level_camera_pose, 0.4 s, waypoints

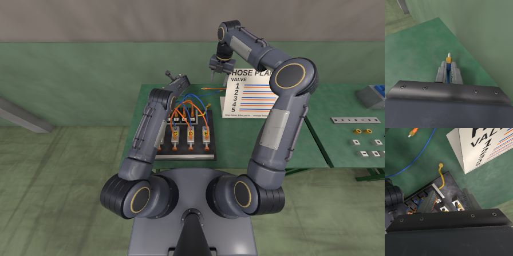R 137 466 551, -2 100 -4, 89 0 -45, 62. L -190 670 720, -62 64 46, 60 0 80, 10. Base. Head 0 60. Camera 715, 0 87 50, 100 0 0
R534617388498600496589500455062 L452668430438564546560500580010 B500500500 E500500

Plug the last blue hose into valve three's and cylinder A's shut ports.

R529624402522593528579500439062 L448651424439574529543500590000
